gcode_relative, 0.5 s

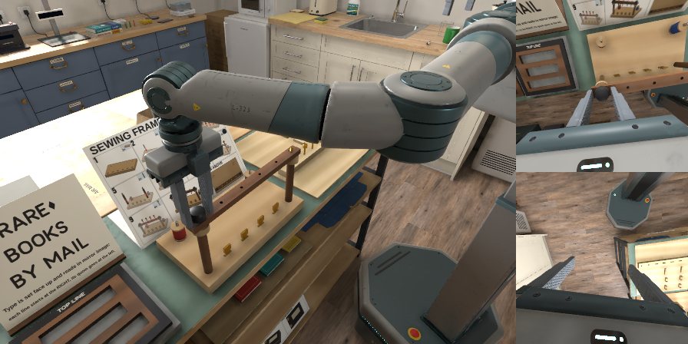R 437 -278 431, 0 0 -100, 0 100 0, 128. L 185 891 230, -1 0 -100, 27 -96 0, 43. Base. Camera -259 1015 679, 67 -41 -62, -53 -85 -2

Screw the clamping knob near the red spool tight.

T2 G91 G1 X-0.1 Y-0.8 Z-0.5 A-0.2 B0.1 C-10.3 S0.2
